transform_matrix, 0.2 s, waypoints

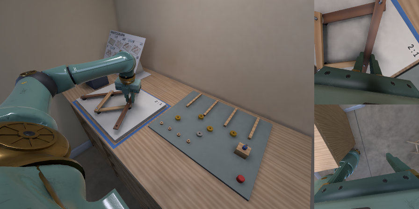R 381 -469 1098, 0 0 -100, 0 -100 0, 110. L 451 524 905, 4 12 -99, 56 -83 -7, 19. Base. Camera 159 59 1309, 56 53 -63, 69 -73 0
right matrix: 1.000 0.000 0.000 0.381 0.000 -1.000 0.000 -0.469 0.000 0.000 -1.000 1.098; gripper: 0.110
left matrix: 0.831 0.555 0.042 0.451 0.548 -0.828 0.116 0.524 0.099 -0.073 -0.992 0.905; gripper: 0.019
base: 0.000 0.000 0.000

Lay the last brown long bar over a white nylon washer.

right matrix: 1.000 0.000 0.001 0.381 0.000 -1.000 0.000 -0.469 0.001 0.000 -1.000 1.098
left matrix: 0.831 0.555 0.039 0.451 0.548 -0.829 0.114 0.524 0.096 -0.073 -0.993 0.901; gripper: 0.000
base: 0.000 0.000 0.001
